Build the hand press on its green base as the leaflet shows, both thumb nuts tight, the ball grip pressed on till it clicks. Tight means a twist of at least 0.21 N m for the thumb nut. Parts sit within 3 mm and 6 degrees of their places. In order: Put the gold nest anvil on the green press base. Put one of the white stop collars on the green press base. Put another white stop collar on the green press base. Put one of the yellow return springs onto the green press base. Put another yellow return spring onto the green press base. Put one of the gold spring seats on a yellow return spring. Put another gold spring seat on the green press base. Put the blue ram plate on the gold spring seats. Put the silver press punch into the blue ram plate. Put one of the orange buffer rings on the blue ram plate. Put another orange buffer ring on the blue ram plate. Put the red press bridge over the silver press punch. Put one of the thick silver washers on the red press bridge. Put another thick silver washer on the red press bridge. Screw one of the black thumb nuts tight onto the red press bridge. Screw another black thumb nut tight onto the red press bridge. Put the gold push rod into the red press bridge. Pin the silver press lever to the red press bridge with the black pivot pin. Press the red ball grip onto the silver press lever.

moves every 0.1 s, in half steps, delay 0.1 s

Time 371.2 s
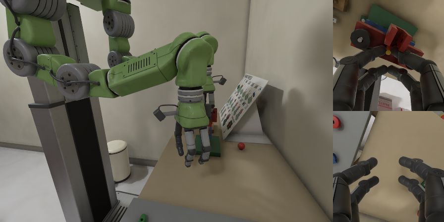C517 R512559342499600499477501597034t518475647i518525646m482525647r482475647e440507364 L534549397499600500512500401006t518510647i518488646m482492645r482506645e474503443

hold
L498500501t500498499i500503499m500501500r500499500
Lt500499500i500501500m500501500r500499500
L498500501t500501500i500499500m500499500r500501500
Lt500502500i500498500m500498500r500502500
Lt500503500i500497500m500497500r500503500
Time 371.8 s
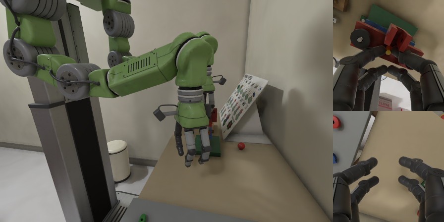C517 R512559342499600499477501597034t518475647i518525646m482525647r482475647e440507364 L534549397499600500512500401008t518511647i518488647m482492646r482506645e474503443

Lt500503500i500497500m500497500r500503500
Lt500503500m500497500r500505500
Li500499500m500497501r500505501
hold
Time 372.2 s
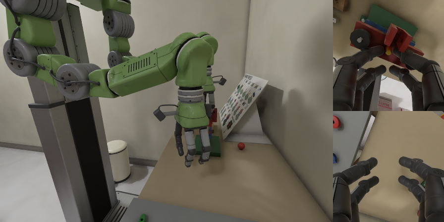C517 R512559342499600499477501597034t518475647i518525646m482525647r482475647e440507364 L534549397499600500512500401014t518515647i518485647m482489646r482510645e474503443

hold
Lm500498500r500502500
L498498501r500502500
L499480503
L499450503
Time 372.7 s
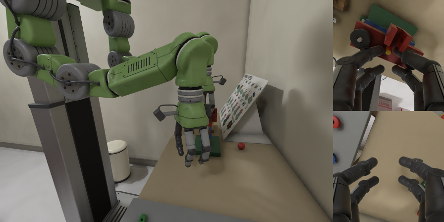C517 R512559342499600499477501597034t518475647i518525646m482525647r482475647e440507364 L534549397499600500512500401015t518516647i518484647m482485646r482514646e474503443

L505438522500492500500t500505500i500495500m500494501r500506501
L513452556500478500500t500506500
L519480591500464500500m500495500r500505500
L523508609500456500500
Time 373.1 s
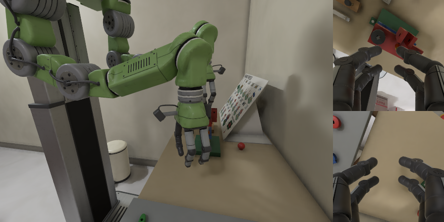C517 R512559342499600499477501597034t518475647i518525646m482525647r482475647e440507364 L536538404500600499522499402024t518520647i518481647m482481647r482519647e475498445

L528524618500450500500i500499500
L531530619501450502500
L531530619503450501500t500499500
L531528619502450499500
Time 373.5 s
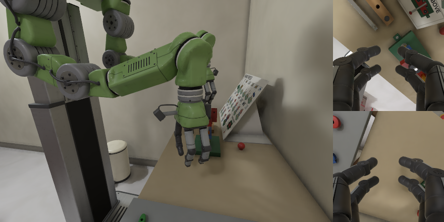C517 R512559342499600499477501597034t518475647i518525646m482525647r482475647e440507364 L543544431499600499558499418026t518521647i518479647m482479646r482521646e473503456

L527528621502450499500
L524526620502450499500
L524530618502452499500
L524540615502452499500
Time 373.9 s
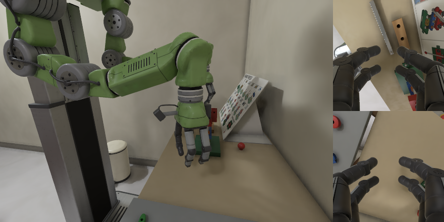C517 R512559342499600499477501597034t518475647i518525646m482525647r482475647e440507364 L549550456500600498582499443025t518521647i518479647m482479646r482521646e475507463

L520562593503456501500
L514588558502464499500
L505598527502476499500
L500588509501486497500
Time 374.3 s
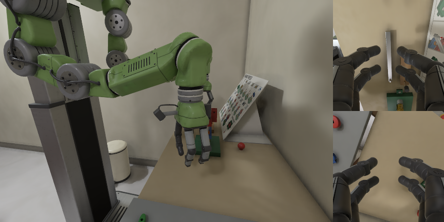C517 R512559342499600499477501597034t518475647i518525646m482525647r482475647e440507364 L553564470499600499594500465025t518521647i518479647m482479646r482521646e477512466

L496560500501492497500
L496528497
hold
hold
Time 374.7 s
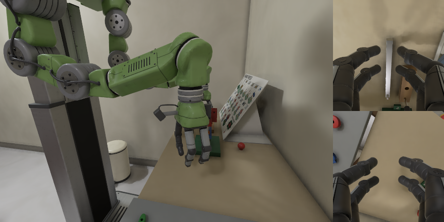C517 R512559342499600499477501597034t518475647i518525646m482525647r482475647e440507364 L552574471500600499595500470025t518521647i518479647m482479646r482521646e475518467

hold
hold
L498520496
L497538495
L496538496
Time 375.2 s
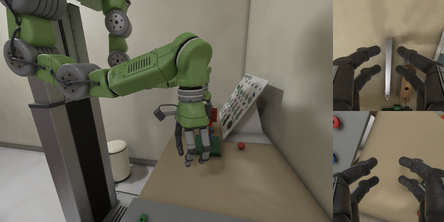C517 R512559342499600499477501597034t518475647i518525646m482525647r482475647e440507364 L553576470500600499595500470025t518521647i518479647m482479646r482521646e475518466

L496524497t500497500i500503500m500502500r500498500
L497514499t500495500i500505500m500505500r500496500
L498508501t500495500i500505500r500496500
Lt500495500i500506500m500505500r500496500
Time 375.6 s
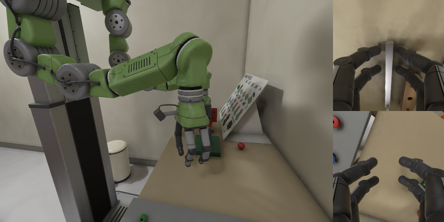C517 R512559342499600499477501597034t518475647i518525646m482525647r482475647e440507364 L552582470500600499595500470021t518518647i518481647m482481646r482519646e475520466

Lt500495500i500506500m500505500r500495500
Lt500495500i500506500m500505500
L497500499500502500500t500495500i500506500m500505500r500495500
L497500499500508500500t500500499i500501499m500502500r500495500
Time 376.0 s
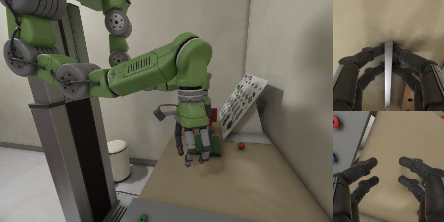C517 R512559342499600499477501597034t518475647i518525646m482525647r482475647e440507364 L552582470500600499595500470010t518513647i518487647m482487647r482514646e475520466

L496500500500516500500t500498499i500503499r500499500
L494500501500526500500t500492496i500512495m500509496r500491496
L492498502500532500500t500485494i500520491m500518492r500483492
L492498502500532500500t500482492i500526487m500523488r500477488
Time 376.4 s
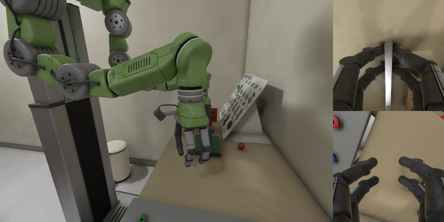C517 R512559342499600499477501597034t518475647i518525646m482525647r482475647e440507364 L552582470500600499590500457008t518511647i518488647m482488646r482512646e474520466

L492498502500528500500
L494498501500522500500
L496498502500516500500t500488494i500519491m500517492r500483492
L498498501500510500500t500496499i500507498m500506498r500494498
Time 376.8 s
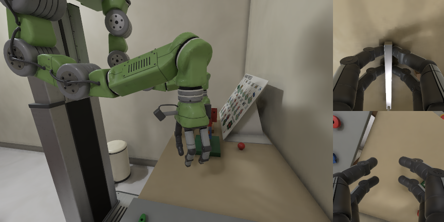C517 R512559342499600499477501597034t518475647i518525646m482525647r482475647e440507364 L550582470500600500581500441006t519510646i518488647m482489646r482512646e473520466

Lt500501500i500499500m500499500r500501500
Lt500501500m500499500r500501500
Lt500501500i500498500m500498500r500501500
Lt500502500i500498500m500498500r500502500
Lt500506500i500494500m500494500r500506500
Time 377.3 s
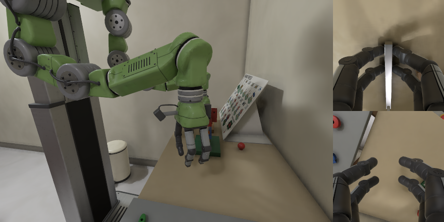C517 R512559342499600499477501597034t518475647i518525646m482525647r482475647e440507364 L550582470499600500579500439011t519513647i518486647m482487647r482514647e473520466

Lt500508499i500491499m500493500r500508500
Li500493499r500505500
Lt500503500i500497500
hold
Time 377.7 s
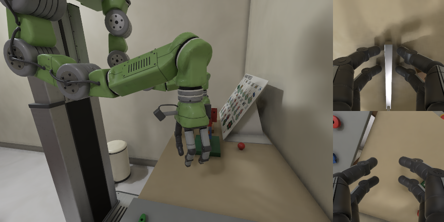C517 R512559342499600499477501597034t518475647i518525646m482525647r482475647e440507364 L550582470499600500579500439026t519521646i518479646m482480647r482521647e473520466

Lm500499500
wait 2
R497464499t500504500i500496500m500495500r500505500 L496468500499488498500
R499428503t500507498i500490497m500489497r500511497 L495440503499474498500
R499408521t500502500i500498500m500498500r500502500 L493440504500452500500
R500412545t500504499i500494499m500494499r500506499 L491462504501432502500
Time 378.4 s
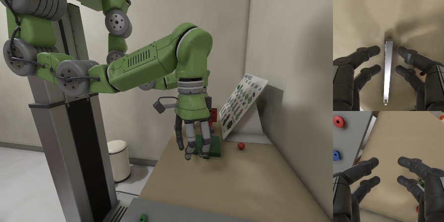C517 R513552342500600499477501597026t518479646i518521646m482521646r482479646e440504364 L550577470500600499584499446026t519521647i518479647m482479647r482521647e472519466

R507440577t500511497i500485495m500484495r500515495e505470520 L492476506501422502500
R515474605t500502500i500497500m500497500r500503500e508488525 L492482506500420500500e498500501
R516494617t500496502i500506502m500506502r500494502e513500529 L490486507500420500500e496498502
R520496620e517498529 L490486507500420500500
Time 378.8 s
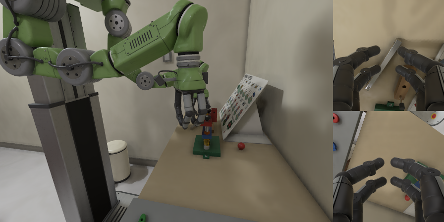C517 R514540356500600499477501597008t518487644i518510643m482509643r482490643e441498367 L549571472500600500600500495026t519521647i518479647m482479647r482521647e472519467

R521498617e522498531 L489488505500420500500e500504500
R523498616t500499500 L491486504500420500500
R528498614 L491486504500420500500
R535498610 L490488507500420500500
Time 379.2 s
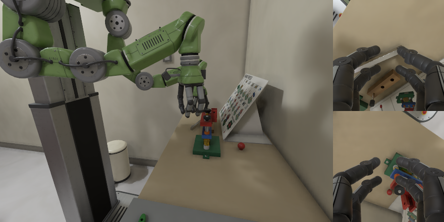C517 R519539380499600498477502597025t518480647i518520646m482520647r482480647e445497374 L547568473501600500587499550026t519521647i518479647m482479647r482521647e470519467

R543498608 L490486507498420501500
R551500606 L489486505498420501500
R558500603 L491486504500420500500
R565498597 L489486505501420502500
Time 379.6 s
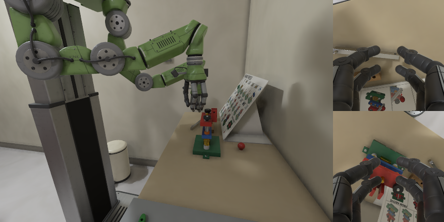C517 R528539403498600498477501597025t518480647i518521646m482520647r482480647e456493383 L545565475501600500545500589026t519521647i518479647m482479647r482521647e470520467

R568496596 L491484504501420502500
R567500594 L491486504500420500500
R562522588 L490486503500420500500
R551548575 L488486504500420500500
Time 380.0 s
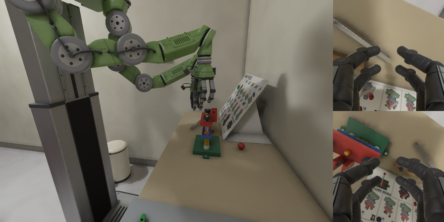C517 R542540423498600498477501597025t518480647i518521646m482520647r482479647e472485394 L543563476501600501490499599026t519521647i518479647m482479647r482521647e469522467

R530578546 L489486505500422500500e499494503
R512598519 L489486505498422501500e496486502
R503594501 L490484503498430501500e498486501
R501574497 L491488500500444500500e498490501
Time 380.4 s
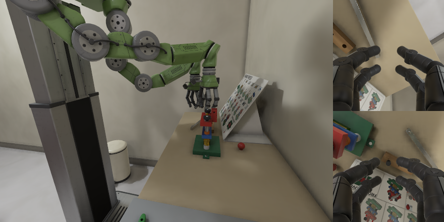C517 R549554434497600498477501597025t518480647i518521646m482520647r482479647e480484402 L542560477501600500438500578026t519521647i518479647m482479647r482521647e468521468

R501540497 L496492500500468500500
hold
R499502498 L498498501
hold
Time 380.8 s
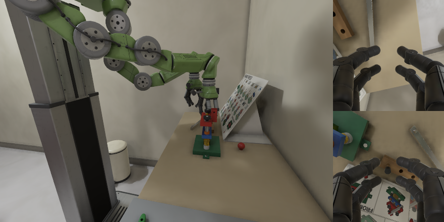C517 R549564434499600499477501597025t518480647i518521646m482520647r482479647e481488402 L541559477500600500419500559026t519521647i518479647m482479647r482521647e468519468

hold
hold
R496496496 L496498497
L496496496
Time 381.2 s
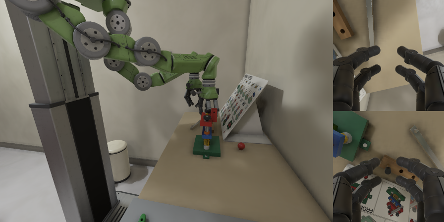C517 R550564434499600499477501597025t518480647i518521646m482520647r482479647e481488402 L541559477500600500420500559026t519521647i518479647m482479647r482521647e468519468

hold
hold
hold
R496520497
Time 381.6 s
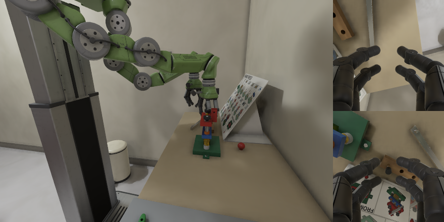C517 R549564434499600499477501597025t518480647i518521646m482520647r482479647e480488401 L540558477500600500420500559026t519521647i518479647m482479647r482521647e467519468

R496542496
R496540496
R497522499
R497510499
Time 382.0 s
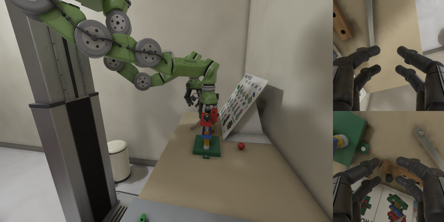C517 R549571433499600499477501597025t518480647i518521646m482520647r482479647e481489402 L540559477500600500420500559026t519521647i518479647m482479647r482521647e468519468

Rt500503500i500498500m500497500r500503500 L497498499
R496500500t500505500i500495500m500494500r500505500
R496500500t500505500r500505500
Rt500505500i500495500m500494500r500505500
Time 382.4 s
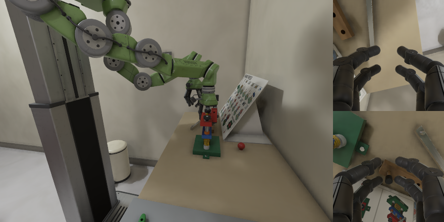C517 R549572434499600499477501597019t518483647i518518647m482517647r482483647e482489402 L540559477500600500420500559026t519521647i518479647m482479647r482521647e468519468

Rt500505500i500495500m500494500r500505500
R497498499t500505500i500495500r500505500
Rt500501500i500499500m500498499r500502499
Rt500503498i500495498m500493497r500507497
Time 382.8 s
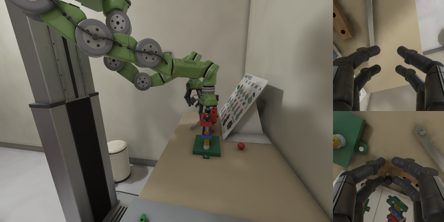C517 R549572434499600499477501597007t518489647i518512647m482513648r482486647e482489402 L540559477500600500420500559026t519521647i518479647m482479647r482521647e468519468

Rt500506497i500491496m500487494r500512495
Rt500509496i500486494m500482492r500517493
Rt500508496i500488494m500482491r500518492
R497492499m500482491
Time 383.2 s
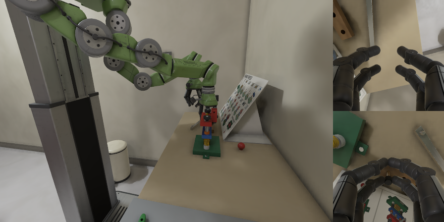C517 R549573434499600499477501597000t518494644i518506644m482511646r482487646e482489402 L540559477500600500420500559026t519521647i518479647m482479647r482521647e468519468

R496474497503500496500
R496452497504500494500r500518492
R496436497501498497500
R496424500497498504500
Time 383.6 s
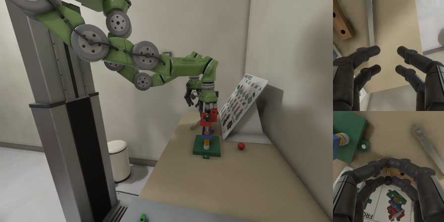C517 R549566434502600500477500597000t518494644i518505643m482511646r482487646e479491401 L540559477500600500420500559026t519521647i518479647m482479647r482521647e468519468

R487412493
R473408482499498503500
R443434462499496503500
R412466446499496503500e426542459
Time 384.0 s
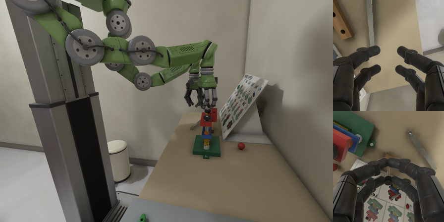C517 R546549432501600500476500597000t518494644i518505643m482511646r482487646e476487399 L541559477500600500420500559026t519521647i518479647m482479647r482521647e468519468

R396490436500496500500
R396496436500496500500 L496500493
R398500435498496501500 L491514464
R397502433499496503500 L485532429
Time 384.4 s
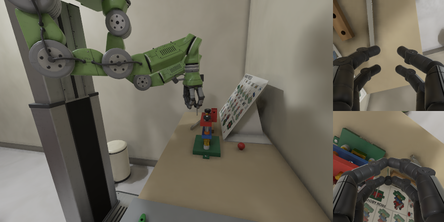C517 R526546419502600500473500596000t518494644i518505643m482511646r482487646e458497390 L540559476500600500420500559026t519521647i518479647m482479647r482521647e468519467

R401504427499496503500 L476546403
R406504420499496503500 L476550394
R421502410498496505500 L479552414
R439500401497494508500e443516466 L486548442e490512494
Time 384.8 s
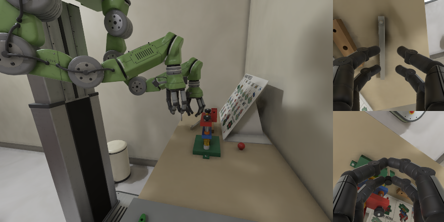C517 R507547404503600500470500595000t518494644i518505643m482511646r482487646e437502379 L536568457500600501420499560026t519521647i518479647m482479647r482521647e463525464

R466500392496494506500e464516473 L493530472e492508497
R490500386497494504500e483514479 Le496502500
R510498385e503502483 L500500500
R524498387498496501500
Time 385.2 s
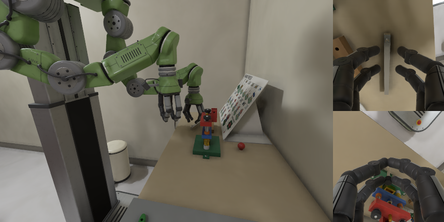C517 R501546382500600500466500594000t518494644i518505643m482511646r482487646e428505373 L535574451500600500420500559026t519521647i518479647m482479647r482521647e461527463

R530502386498494501500
R531502384497494499500
R532500381496494497500
R533504387
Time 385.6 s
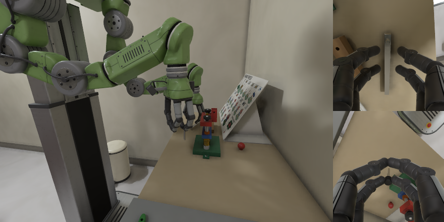C517 R508546359500600500463500593000t518494644i518505643m482511646r482487646e433505369 L535574451500600500420500559026t519521647i518479647m482479647r482521647e461527463

R525524407497496499500
R514546435
R505558466
R499554489
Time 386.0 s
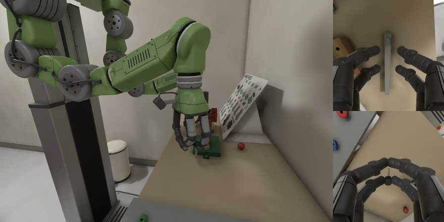C517 R513554342500600499461500592000t518494644i518505643m482511646r482487646e441510363 L535574451500600500420500559026t519521647i518479647m482479647r482521647e461527463

R497536499500500500500
R496514502500500500500
hold
hold
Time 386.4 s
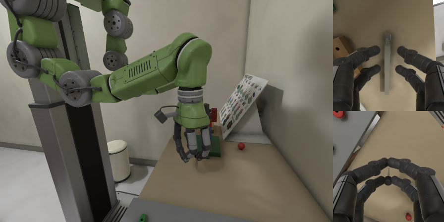C517 R512559342499600499461500592000t518494644i518505643m482511646r482487646e440512363 L535574451500600500420500559026t519521647i518479647m482479647r482521647e460527463

hold
hold
R498500501
R499500503 L499500503
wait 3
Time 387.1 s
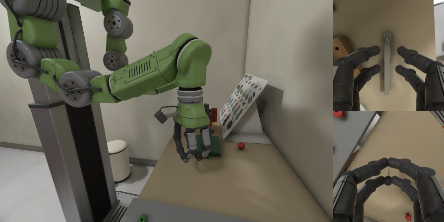C517 R512559342500600499461501592000t518494644i518505643m482511646r482487646e440512364 L535574452500600500420500559026t519521647i518479647m482479647r482521647e461527463

L501520497
L502540495
L502540495
L499524498t500497500i500503500m500503500r500497500
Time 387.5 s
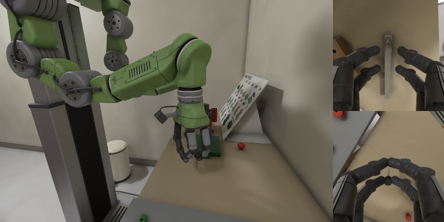C517 R512559342500600499461501592000t518494644i518505643m482511646r482487646e440512364 L536579451500600500420500559026t519521647i518479647m482479647r482521647e461528463

L498512501t500495500i500506500m500505500r500495500
L498506501t500495500m500505500
L498502501t500495500i500506500m500505500r500495500
Lt500495500i500506500m500505500r500495500
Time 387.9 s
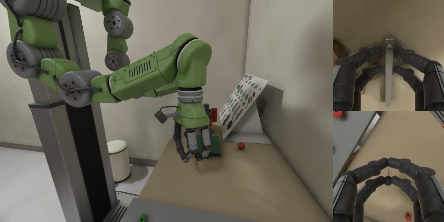C517 R512559342500600499461501592000t518494644i518505643m482511646r482487646e440512364 L536582451500600500420500559018t519517647i518483647m482483647r482517647e460528463

Lt500495500i500506500m500505500r500495500
Lt500494500i500506500m500505500r500495500
Lt500500499i500501500m500505500r500499500
Lt500489495i500516493m500514494r500485494
